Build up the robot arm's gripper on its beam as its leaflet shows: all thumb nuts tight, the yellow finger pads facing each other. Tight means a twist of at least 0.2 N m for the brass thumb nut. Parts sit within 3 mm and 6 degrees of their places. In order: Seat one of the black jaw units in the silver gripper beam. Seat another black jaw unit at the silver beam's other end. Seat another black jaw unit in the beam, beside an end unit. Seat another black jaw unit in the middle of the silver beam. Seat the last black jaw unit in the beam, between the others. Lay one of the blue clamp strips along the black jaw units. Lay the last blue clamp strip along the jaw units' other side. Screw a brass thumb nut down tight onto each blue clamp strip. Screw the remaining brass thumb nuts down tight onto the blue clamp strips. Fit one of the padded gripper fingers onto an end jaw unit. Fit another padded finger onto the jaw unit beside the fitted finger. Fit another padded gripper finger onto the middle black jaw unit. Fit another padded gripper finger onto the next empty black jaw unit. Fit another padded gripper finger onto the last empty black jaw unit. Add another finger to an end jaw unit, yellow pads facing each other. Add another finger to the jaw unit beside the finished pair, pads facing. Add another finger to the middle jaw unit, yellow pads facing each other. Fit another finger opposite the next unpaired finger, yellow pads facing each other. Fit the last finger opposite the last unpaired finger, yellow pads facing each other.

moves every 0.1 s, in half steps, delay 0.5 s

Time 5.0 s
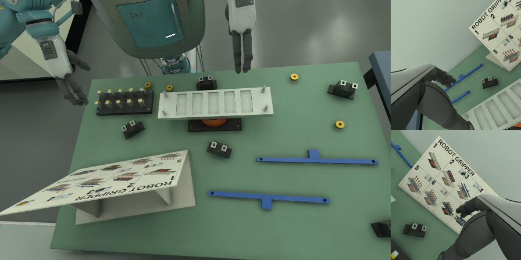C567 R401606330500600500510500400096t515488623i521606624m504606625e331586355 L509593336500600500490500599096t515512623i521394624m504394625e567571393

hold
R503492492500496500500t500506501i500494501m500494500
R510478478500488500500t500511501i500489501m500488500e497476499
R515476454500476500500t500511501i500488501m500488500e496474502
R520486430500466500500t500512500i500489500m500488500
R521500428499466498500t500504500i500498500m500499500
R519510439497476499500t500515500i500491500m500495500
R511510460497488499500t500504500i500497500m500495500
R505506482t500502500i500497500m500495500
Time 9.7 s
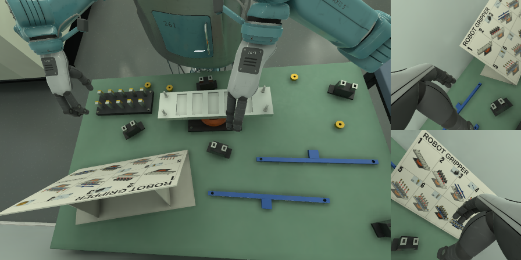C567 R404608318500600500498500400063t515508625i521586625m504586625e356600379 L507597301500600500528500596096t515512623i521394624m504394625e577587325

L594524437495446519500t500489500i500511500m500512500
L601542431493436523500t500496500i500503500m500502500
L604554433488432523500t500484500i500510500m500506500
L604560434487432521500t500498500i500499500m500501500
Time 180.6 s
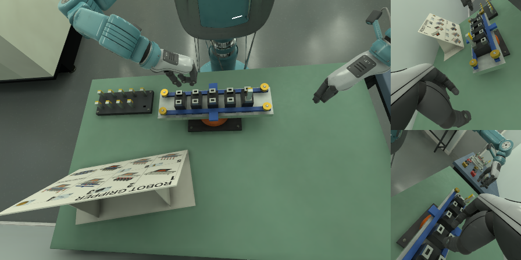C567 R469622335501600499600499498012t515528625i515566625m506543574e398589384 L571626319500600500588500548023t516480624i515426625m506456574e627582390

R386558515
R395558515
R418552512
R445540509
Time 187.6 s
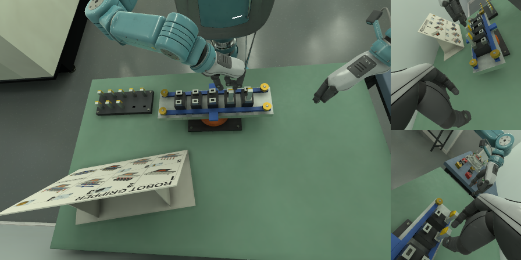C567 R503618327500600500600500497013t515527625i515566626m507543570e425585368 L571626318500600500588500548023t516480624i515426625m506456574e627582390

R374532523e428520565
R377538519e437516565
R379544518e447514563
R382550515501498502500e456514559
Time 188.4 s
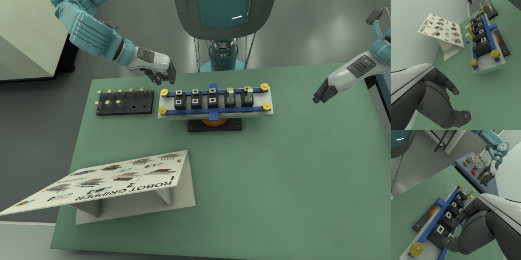C567 R454619336500600500600500497013t515527625i515567626m506543574e391589390 L571626319500600500588500548023t516480624i515426625m506456574e627582390

R390560509
R401558509
R424548505
R447536504
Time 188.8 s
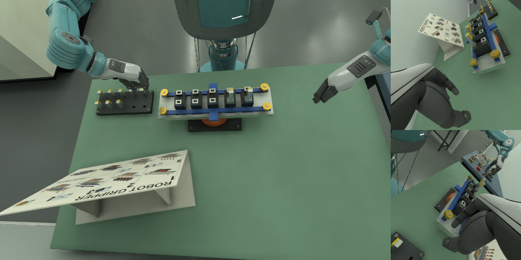C567 R430630339500600500600500498013t515527625i515567626m506543574e383591402 L571626319500600500588500548023t516480624i515426625m506456574e627582390

R473520503
hold
hold
hold
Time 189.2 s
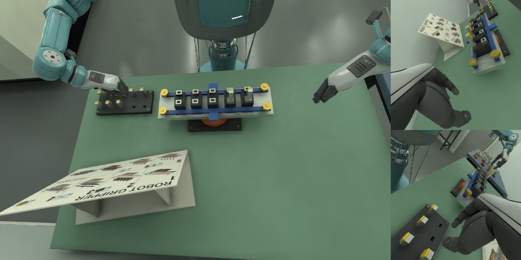C567 R407643341501600500600499498013t515527625i515567626m506543574e380594408 L571626319500600500588500548023t516480624i515426625m506456574e627582390

R501514497
R501528497t500504500i500495500
R502534499t500506500i501493500
R500528500t500506500i501493500
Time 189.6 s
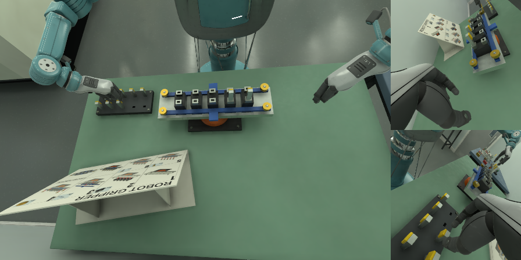C567 R400648342500600500600500498013t515527625i515567626m506543574e380595408 L571626319500600500588500548023t516480624i515426625m506456574e627582390

R500518500t500506500i501493500
R500506500t500506500i501493500
Rt500503499i500496499
Rt500506498i501492497m500500499
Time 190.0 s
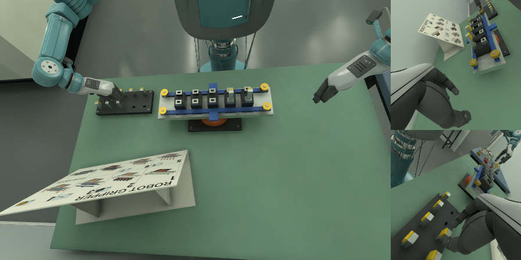C567 R400650342500600500600500498012t515528625i515566626m506543574e381596408 L571626319500600500588500548023t516480624i515426625m506456574e627582390

R500494500t501510496i502489495m500500497
R500486500t501512496i502489496
R500472500m500500497
R502464499m500500497e497484497
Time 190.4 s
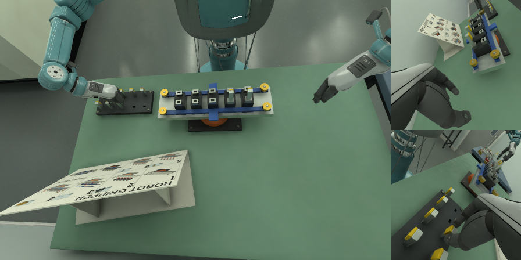C567 R400654342500600500600500498003t515533625i516559627m506543574e381598408 L571626319500600500588500548023t516480624i515426625m506456574e627582390

R518462496m500500497e498482495
R538464492
R566462486m500500497
R590454482
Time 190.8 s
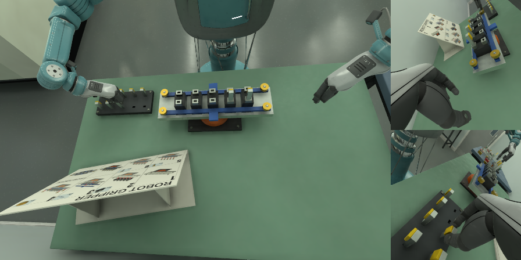C567 R400653342500600500600500498002t515534625i516558626m506543572e381597408 L571626318500600500588500548023t516480624i515426625m506456574e627582390

R607446479m500500497
R611444479
R612442481m500501497e525486456
R612440486e526480456
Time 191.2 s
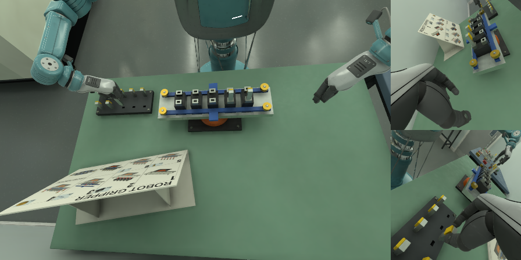C567 R404646341500600500600500498002t515534624i516558626m506543568e380594408 L571626319500600500588500548023t516480624i515426625m506456574e627582390

R611438488
R612440490
R616448490
R620458489
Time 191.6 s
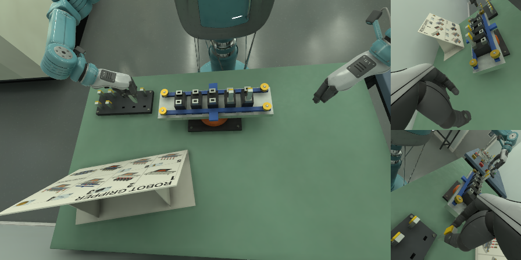C567 R424635337499600500600501498002t515534624i516558626m506543565e383593402 L571626319500600500588500548023t516480624i515426625m506456574e627582390

R624474483e564486441
R623490476e571488443
R618506474e576494445
R609516474499500498500e576502454
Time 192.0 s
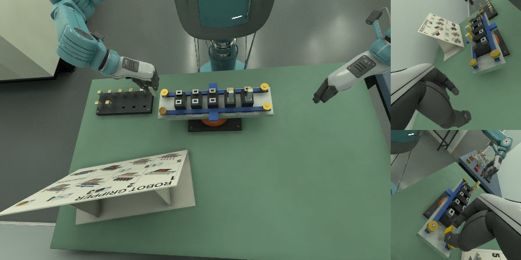C567 R448623334499600500600501498002t515534624i516558626m506544563e390589392 L571626319500600500588500548023t516480624i515426625m506456574e627582390

R582520477e560506467
R554520485e541506480
R525516493
hold
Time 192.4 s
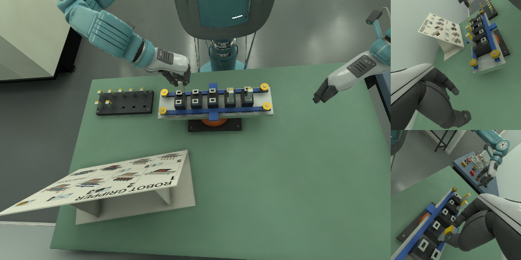C567 R473617331499600500600501498002t515534624i516558626m506544563e404586379 L571626319500600500588500548023t516480624i515426625m506456574e627582390

hold
hold
hold
R499502498
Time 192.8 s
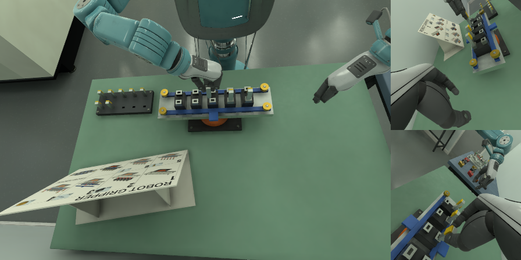C567 R491620327500600500600500498002t515534624i516558626m506544563e417587372 L571626319500600500588500548023t516480624i515426625m506456574e627582390

R502506499
R502510499
R500510500
R500510500
R500510500
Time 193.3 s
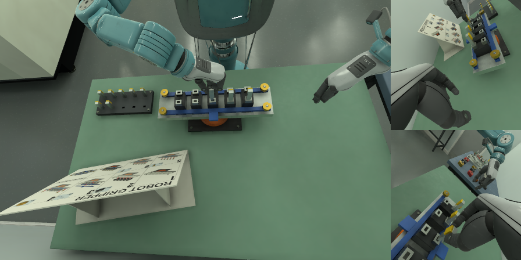C567 R492621327500600500600500498002t515534624i516558626m506544563e417587371 L571626318500600500588500548023t516480624i515426625m506456574e627582390

R500512500t502510497
R500510500
hold
hold
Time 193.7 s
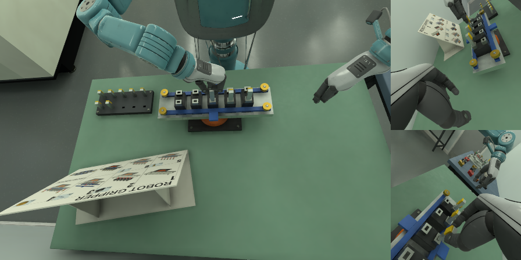C567 R493622326500600500600500498002t515534624i516558626m506544563e417588371 L571626319500600500588500548023t516480624i515426625m506456574e627582390

R500500500
hold
hold
R500502500t501505498i501494498
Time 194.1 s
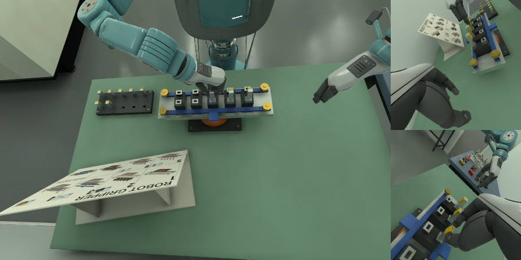C567 R492625326500600500600500498002t516534624i516558626m506544563e417590372 L571626319500600500588500548023t516480624i515426625m506456574e627582390

R500504500t499500500i500499500
Rt500499500i500501500
Rt500499500i500502500
R500496500t501498500i500502500
R500490500t500498500i499503500
R500478500t500494500i499507500m500500503
R496466502t499496500m500499504
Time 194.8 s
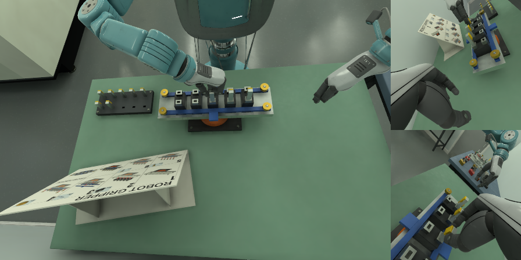C567 R492625326500600500600500498004t516532625i516559626m506544563e417590372 L571626319500600500588500548023t516480624i515426625m506456574e627582390

R482460504m500498505
R458460508i500501500m500499506
R418468512i500500499m500500505
R387478517m500501504e424492545
R369494520m500500502e419498553
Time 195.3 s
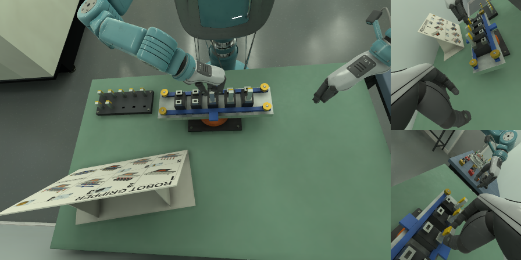C567 R492623326500600500600500498010t516529625i516563626m506544564e417589371 L571626319500600500588500548023t516480624i515426625m506456574e627582390

R363506521t500501500m500500502e422504561
R363522521e428512565
R365530520e438512562
R367540519e446512561
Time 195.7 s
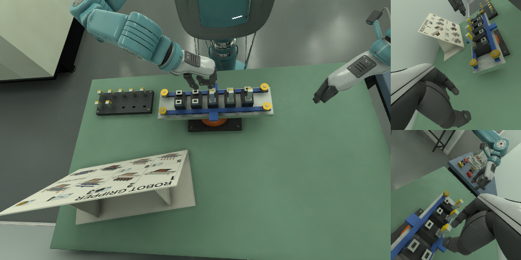C567 R484615328500600499600500498013t515527625i516567626m506543571e411586374 L571626318500600500588500548023t516480624i515426625m506456574e627582390

R368544519
R371552520
R373556519
R375562520
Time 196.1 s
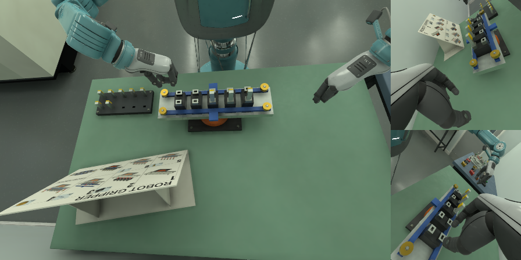C567 R456616332500600499600500498013t515527625i516567625m506543573e395587387 L571626319500600500588500548023t516480624i515426625m506456574e627582390

R377564519501500502500
R382566519
R390566518
R414556514e501508497
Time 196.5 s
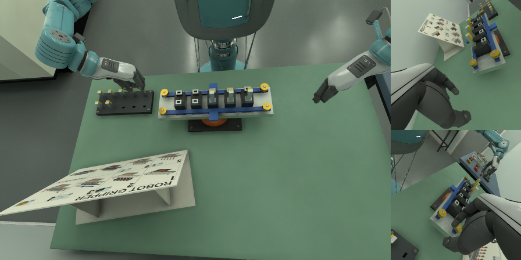C567 R428625336501600499600499498013t515528625i516567625m506543574e384590400 L571626319500600500588500548023t516480624i515426625m506456574e627582390

R442542508e504502494
R471522504
hold
hold
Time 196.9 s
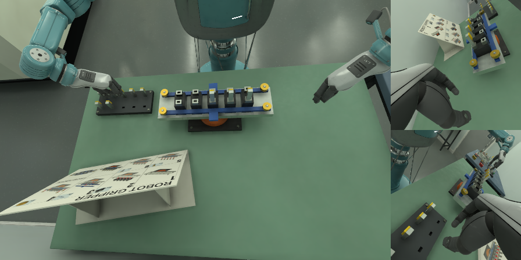C567 R402638340501600500600499498013t515528625i516567625m506543574e381593406 L571626319500600500588500548023t516480624i515426625m506456574e627582390

hold
R500514500
R500528500t500503500i500498500
R502534499t500505500i500496500
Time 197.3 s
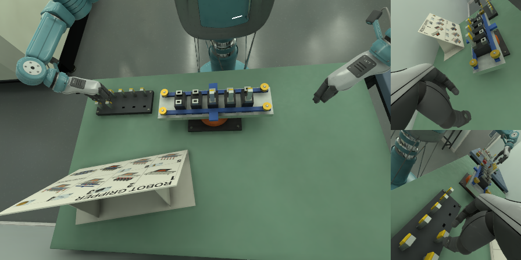C567 R389648342501600500600499498013t515528625i516567625m506543574e381594406 L571626319500600500588500548023t516480624i515426625m506456574e627582390

R502530499t500505500
Rt500505500i500496500
R500506500t500505500i500496500
Rt500505500i500496500
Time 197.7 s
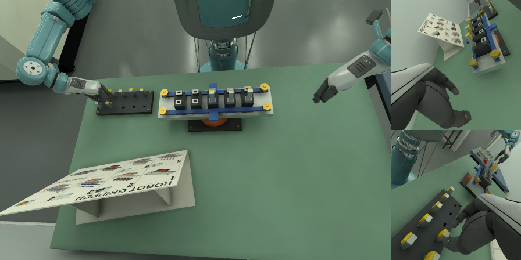C567 R389648342500600500600500498013t515528625i516567625m506543574e381595406 L571626319500600500588500548023t516480624i515426625m506456574e627582390

R500500500t500501500
R498494501t500504499i500497499
R500486500t501508497i501493498m500500498
R500472500t501511496i502490497m500500497
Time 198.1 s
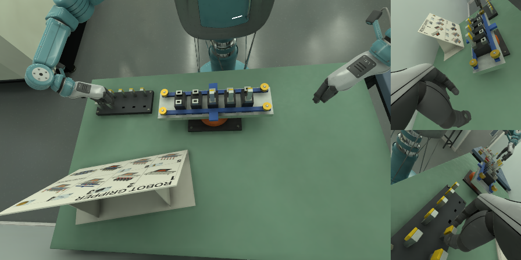C567 R389654342500600500600500498005t515533625i516563625m506543574e382597405 L571626319500600500588500548023t516480624i515426625m506456574e627582390

R504464498m500500497
R522462495t500510497i501489497m500500497
R548466490m500500497
R581460486t501510497m500500497
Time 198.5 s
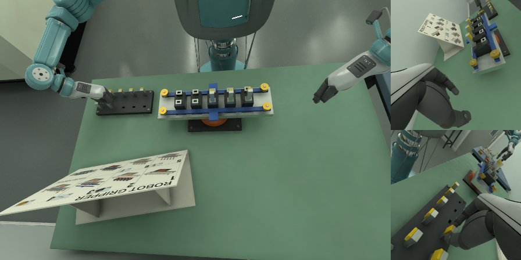C567 R389654342500600500600500498003t515535625i516561626m506543574e382597406 L571626319500600500588500548023t516480624i515426625m506456574e627582390

R607452481
R620442480m500500497e507486482
R623436481e513484470
R619428483m500500497e519482463
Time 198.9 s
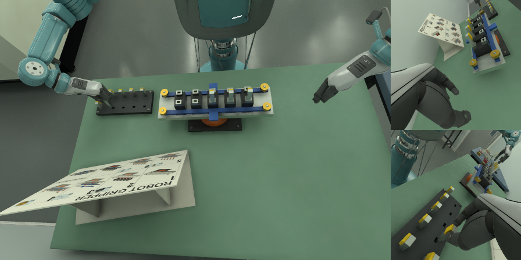C567 R391647342500600500600500498000t515536624i516560625m506543570e381595406 L571626319500600500588500548023t516480624i515426625m506456574e627582390

R617424483e525482456
R618432485e531482451
R622446484m500501498
R628466478
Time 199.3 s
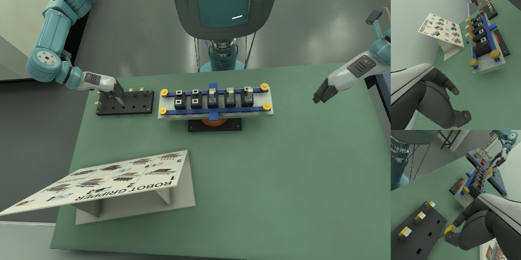C567 R411638338499600500600501498001t515536624i516560626m507543567e382593405 L571626319500600500588500548023t516480624i515426625m506456574e627582390

R633484474
R632498472e568496435
R624506474e567496444
R598512479
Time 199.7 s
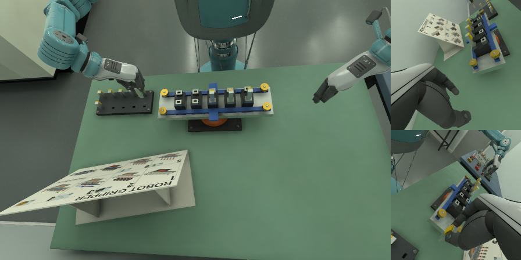C567 R436623335499600500600501498001t515536624i516560626m507543564e387589396 L571626319500600500588500548023t516480624i515426625m506456574e627582390

R568514485
R532512493
R510504498
hold
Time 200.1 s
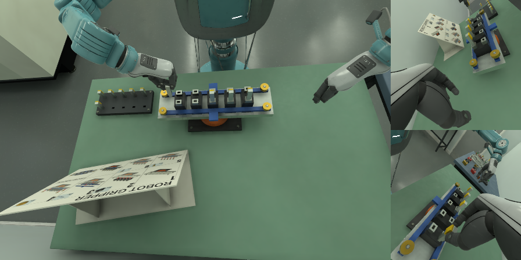C567 R463618330499600500600501498001t515536624i516560626m507544563e399588383 L571626318500600500588500548023t516480624i515426625m506456574e627582390

hold
hold
R497502499499500494500
R496502502500500489500
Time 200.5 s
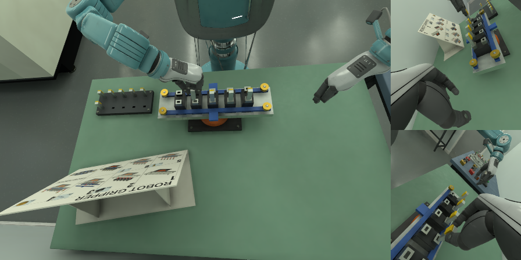C567 R478621327499600500600501498001t515536624i516560626m507544563e409588376 L571626318500600500588500548023t516480624i515426625m506456574e627582390

R496504502
R500504500
R502506499
R500510500
R500512500
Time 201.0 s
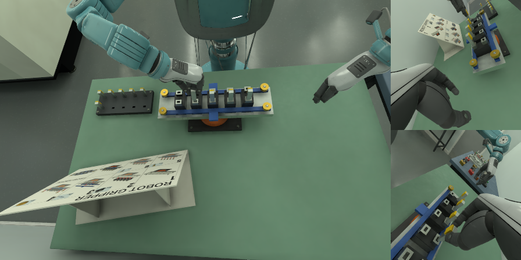C567 R478621327501600500600499498001t515536624i516560626m507544563e408589376 L571626319500600500588500548023t516480624i515426625m506456574e627582390

R500510500
R500510500
R500510500
hold
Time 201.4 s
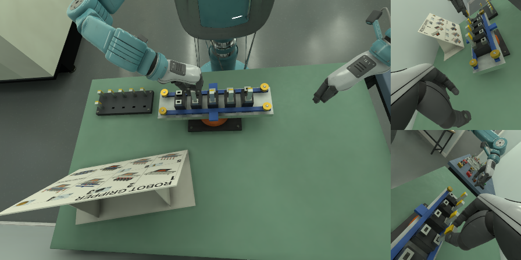C567 R478622327504600500600496498001t515536624i516560626m507544563e407590377 L571626319500600500588500548023t516480624i515426625m506456574e627582390

hold
hold
R500502500t501505498i501495498
R500504500t501500500i500499500
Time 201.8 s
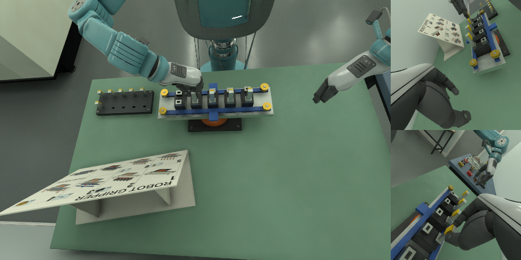C567 R478624327504600500600496498001t515536624i516560626m507544563e407591377 L571626319500600500588500548023t516480624i515426625m506456574e627582390

Rt500499500i500501500
Rt500499500i500502500
R500496500t500498500i500502500
R500490500t500497500i500503500
R500476500t500494500i500505500m500500503
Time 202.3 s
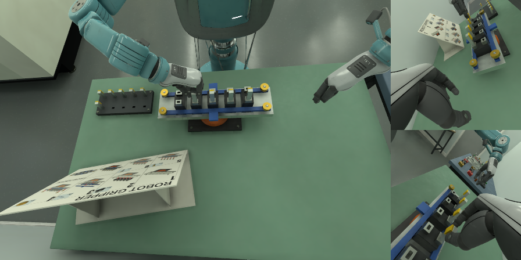C567 R478625327504600500600496498002t515536624i516560626m507544563e407592377 L571626319500600500588500548023t516480624i515426625m506456574e627582390

R498466501i500503500m500499504
R483460505m500499508
R460462509m500500505
R423474514m500500503e455484531
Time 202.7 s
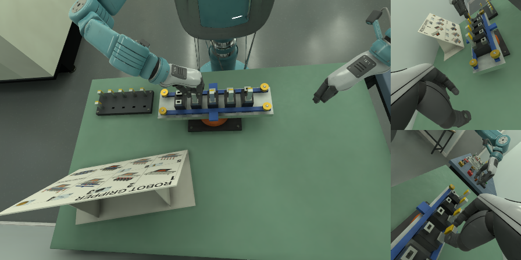C567 R478625327504600500600496498005t515534624i516562626m507544563e407592377 L571626319500600500588500548023t516480624i515426625m506456574e627582390

R394486518501500502500m500500502e441490546
R376506522e435500557
R372524522m499500502e441508559
R371538520501500502500m499500502e447512558
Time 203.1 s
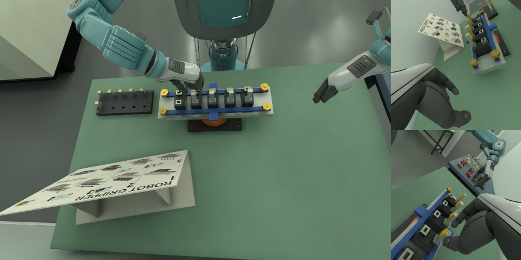C567 R477619327505600500600495498012t515528624i516566626m507543567e407589377 L571626318500600500588500548023t516480624i515426625m506456574e627582390

R371544520502500504500m500500502e456510554
R373546519m500500502
R373546519500500504500
R373548519
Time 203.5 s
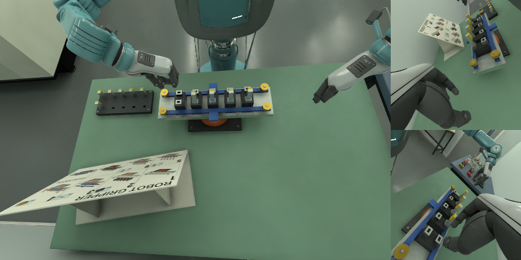C567 R457616331504600500600496498012t515528624i516566626m507543571e395588386 L571626319500600500588500548023t516480624i515426625m506456574e627582390

R375550518
R376552517502500504500
R376552517
R381552517e501502497
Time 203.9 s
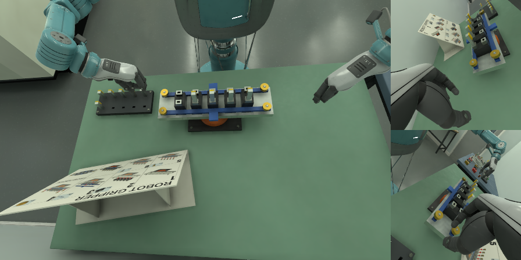C567 R434623334503600500600497498012t515528624i516566626m506543573e385590398 L571626318500600500588500548023t516480624i515426625m506456574e627582390

R389552516
R413544512
R442536508
R472520501500498504500
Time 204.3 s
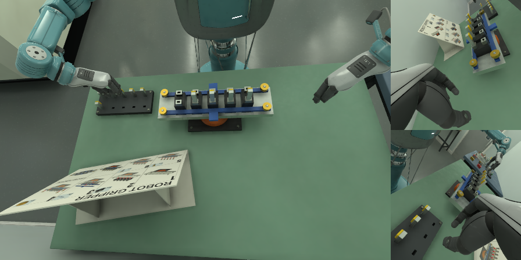C567 R404635338502600500600498498012t515528624i516566626m506543574e382592405 L571626319500600500588500548023t516480624i515426625m506456574e627582390

R491508500
hold
R500500500
hold
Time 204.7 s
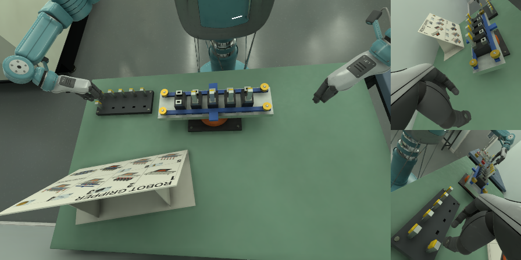C567 R381645342502600500600498497012t515528624i516566626m506543574e383594402 L571626318500600500588500548023t516480624i515426625m506456574e627582390

R502506499
R502520499
R502530499t500505500i500494500
R500532500
